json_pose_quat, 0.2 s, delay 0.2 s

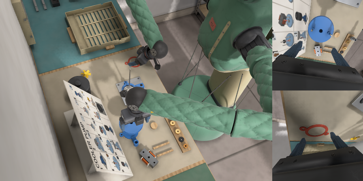R 592 -53 28, 40 -49 -77, 77 63 0, 84. L 757 384 179, 0 0 -100, -100 -5 0, 100. Base. Camera 987 877 1306, -22 -49 -85, -94 34 5
{"right": {"position": [0.592, -0.053, 0.028], "rotation": [0.303, 0.403, 0.851, -0.145], "gripper": 0.084}, "left": {"position": [0.757, 0.384, 0.179], "rotation": [0.000, -0.725, 0.689, 0.001], "gripper": 0.100}, "base": [0.000, 0.000, 0.000]}

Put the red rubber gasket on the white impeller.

{"right": {"position": [0.592, -0.053, 0.016], "rotation": [0.304, 0.403, 0.851, -0.145]}, "left": {"position": [0.757, 0.385, 0.179]}}
